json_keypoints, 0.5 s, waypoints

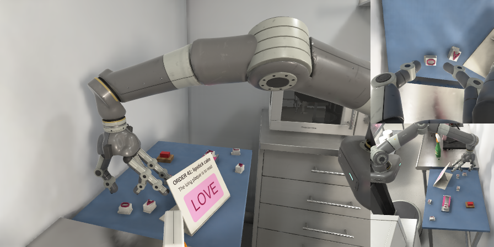R 724 183 76, -3 -3 -100, -98 -19 4, 47, tips 0 -36 176, 30 125 157, 0 34 178, -30 125 157. Base. Camera 340 693 454, 34 -89 -30, -93 -35 -2
{"arm": {"points": [728.4, 186.8, 196.3, 757.2, 189.0, 75.1, 691.4, 176.3, 77.8], "thumb": [0.0, -36.3, 175.6], "index": [30.3, 124.6, 157.2], "middle": [0.0, 34.1, 177.6], "ring": [-30.3, 124.7, 157.0]}, "base": [0.0, 0.0, 0.000]}

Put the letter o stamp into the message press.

{"arm": {"points": [727.2, 193.8, 180.9, 755.9, 199.1, 59.8, 690.4, 186.3, 62.1], "thumb": [0.0, -36.4, 175.5], "index": [30.3, 124.0, 158.0], "middle": [0.0, 33.9, 177.5], "ring": [-30.3, 124.6, 157.1]}, "base": [0.1, 0.0, 0.000]}
